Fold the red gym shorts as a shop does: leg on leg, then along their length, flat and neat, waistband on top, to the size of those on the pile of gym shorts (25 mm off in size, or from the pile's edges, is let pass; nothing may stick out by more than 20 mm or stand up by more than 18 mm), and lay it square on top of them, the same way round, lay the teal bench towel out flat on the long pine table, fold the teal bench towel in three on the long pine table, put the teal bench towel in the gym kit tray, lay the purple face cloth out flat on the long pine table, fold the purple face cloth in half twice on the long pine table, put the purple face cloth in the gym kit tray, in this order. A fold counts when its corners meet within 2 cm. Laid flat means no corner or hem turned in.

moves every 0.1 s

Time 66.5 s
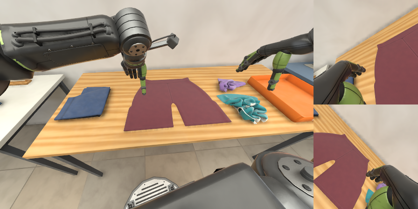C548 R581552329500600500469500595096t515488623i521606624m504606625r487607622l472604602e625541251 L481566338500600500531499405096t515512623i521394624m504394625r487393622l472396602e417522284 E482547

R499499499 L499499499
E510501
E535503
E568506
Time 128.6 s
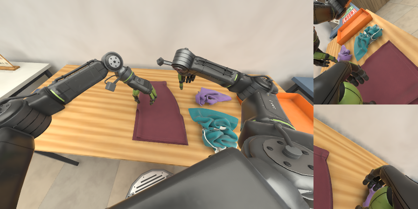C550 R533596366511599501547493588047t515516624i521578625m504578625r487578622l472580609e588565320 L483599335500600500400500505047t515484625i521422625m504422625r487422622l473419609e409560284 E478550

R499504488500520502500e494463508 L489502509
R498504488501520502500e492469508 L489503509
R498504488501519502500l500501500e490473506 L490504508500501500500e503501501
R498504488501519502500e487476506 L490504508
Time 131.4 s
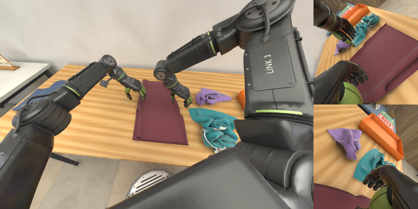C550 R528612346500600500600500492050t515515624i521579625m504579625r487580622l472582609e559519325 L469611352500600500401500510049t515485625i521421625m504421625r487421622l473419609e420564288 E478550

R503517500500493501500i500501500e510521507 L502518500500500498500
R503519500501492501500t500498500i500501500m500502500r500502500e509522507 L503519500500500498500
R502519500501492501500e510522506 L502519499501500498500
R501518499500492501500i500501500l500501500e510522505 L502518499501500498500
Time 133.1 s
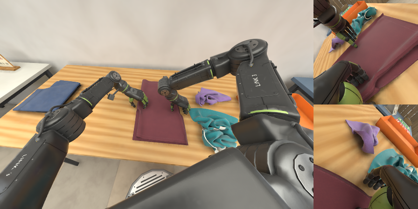C550 R529630347497600500599503511054t515512624i521581625m503581625r487582622l472584609e568541330 L471630353505600500401505510049t515485624i521421625m504421625r487421622l473419609e425573288 E478550

R499501499t501507500i500497500m501498500 L501502498t501493500i500503500m500502500
R497502499t501513499i500493500m500496500e499507501 Lt501486499i500507500m500503500
Rt502524496i500488499m500494499l500498500 L502502498500500499500t502476495i500512498m500506499
R498503499t502523496i500487499m500493499r500498500l500497500 L502502498t502478495i500512498m500507499r500503500l500503500
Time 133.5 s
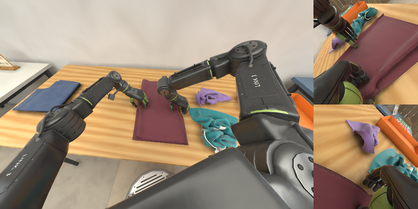C550 R529630347496600500599504511042t515520624i521576625m504578625r487576622l473578609e568542330 L472629353506600500401506510033t516473623i521426625m504425625r487426622l473424609e426573288 E478550

R497503498t502526493i499486497m500491498r500496500l500495500 L501502498t501485496i500512498m500507499r500505500l500505500
R497502498t501515496i500491498m500493499r500493500l500493500 Lt500491498i499510499m500507500r500506500l500506500
R498501498t500503500i500498500m500496500r500493500l500493500 L500501499m500506499r500505500l500505500
R498500498500500500500t500497502i500499501m500498501r500493500l500494500 L501501499t500498500i500506499m500505499r500505500l500505500
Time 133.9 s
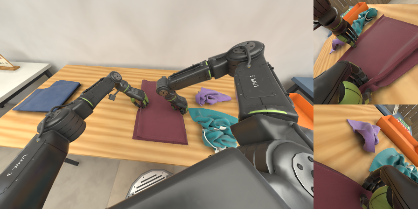C550 R527630347497600500599503511012t516540619i521564623m504569624r487569622l473571609e567543330 L473629352507600500401507510010t517458619i520436624m504431624r487432622l473430609e426573288 E478550

R497500498m500498501r500495500l500495500 L501502498500499500500t500500501m500505500r500505500l500505500
R496501498t500501501i500497500m500496500r500496500 L500502498
R495501498t500504500i500496499m500496500r500497500l500497500 L500501498r500503500l500503500
R495501498t501509498i500492498m500495499r500497500 L501502498500500500500t500494498i500506499m500504499r500503500l500502500
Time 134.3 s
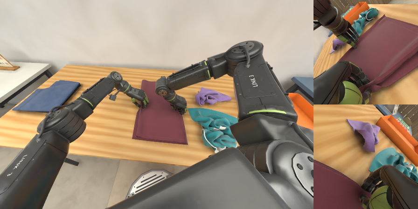C550 R526630347496600500599503511009t516540620i521563624m504566624r487564622l473566609e566543331 L473629352507600500401507510007t517459620i521439623m504435624r487437622l472435609e425574287 E478550

R496501499t500508497i500492498m500495499r500497500l500497500 L501502499t500492498m500504499l500502500
R496501499500500501500t501512495i500490497m500493498r500497500l500497500 L502502498t501487495i499509498m500506499l500502500
R496500499r500497500l500497500 L502501498500500500500t501485494i499510497m500506499r500502500
R496500498t501514494i499489496m500494498 L502501498t502482492i499512496m500506499r500502500l500503500
